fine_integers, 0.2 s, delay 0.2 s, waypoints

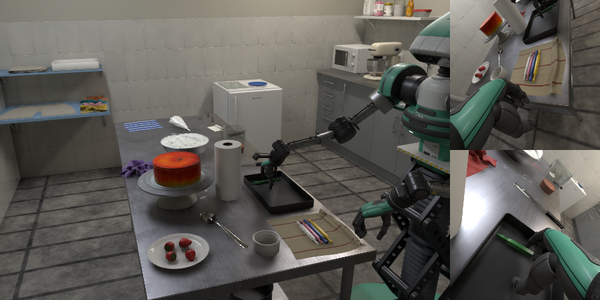R 554 -352 857, 0 0 -100, -3 -100 0, 44, tips 15 7 122, 15 87 124, 7 44 74, -10 40 66, -21 39 59. L 468 256 938, 1 0 -100, -60 80 0, 30, tips 15 -24 124, 21 -69 125, 4 -69 125, -13 -70 122, -27 -72 109. Base. Camera 1200 1125 1594, -28 -90 -34, -95 30 -1
55360,-35209,85688,31394,-450,-3,4357,1524,709,12241,1459,8741,12381,659,4391,7390,-964,3974,6575,-2116,3898,5916,46763,25602,93818,-9936,29738,12,3011,1508,-2411,12435,2109,-6910,12511,404,-6934,12517,-1254,-6960,12191,-2747,-7205,10889,0,0,0

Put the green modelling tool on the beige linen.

55373,-34904,85454,31412,-304,-22,3343,1539,1486,11797,1497,8087,12194,659,4391,7090,-964,3975,6277,-2118,3946,5744,46746,25586,93831,-10058,29704,17,2985,1513,-2420,12436,2111,-6904,12513,399,-7004,12527,-1272,-7026,12204,-2804,-7122,10942,-4,18,1
